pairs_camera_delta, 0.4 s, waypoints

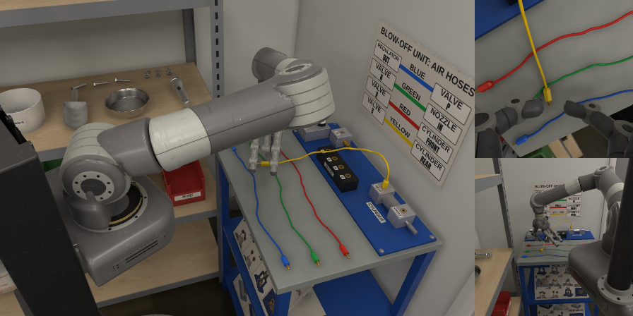R 101 -26 1272, 4 81 59, -22 58 -78, 27, tips 0 -26 158, 30 124 157, 0 24 160, -30 124 157. Base. Camera 870, 1 -77 -64

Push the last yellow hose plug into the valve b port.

position x=-6 y=+26 z=+27 rotation rx=+1.2 ry=-2.1 rz=+2.6 grip=+1 thumb thumb_x=+0 thumb_y=+0 thumb_z=+1 index index_x=+0 index_y=+0 index_z=+1 middle middle_x=+0 middle_y=+0 middle_z=+1 ring ring_x=+0 ring_y=-1 ring_z=+1 | base forward=+0 left=+0 turn_left=+0.0
